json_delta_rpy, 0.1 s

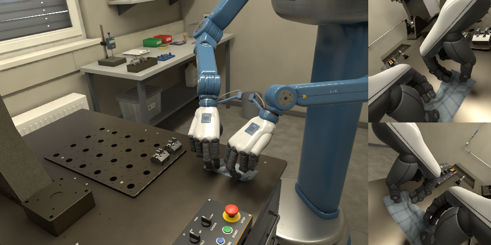R 538 250 14, -5 3 -100, 44 90 0, 27, tips 22 43 176, 33 91 178, 9 91 178, -14 57 94, -31 56 85. L 469 330 16, 3 -5 -100, -93 -37 -1, 27, tips 21 -42 176, 33 -91 178, 9 -90 178, -14 -57 94, -30 -56 85. Camera 784 1075 612, -15 -88 -45, -98 21 -7

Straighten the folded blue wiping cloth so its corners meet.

{"right": {"position": {"x": 0.1, "y": 0.0, "z": -1.3}}, "left": {"position": {"x": -0.1, "y": -0.1, "z": -1.2}}}
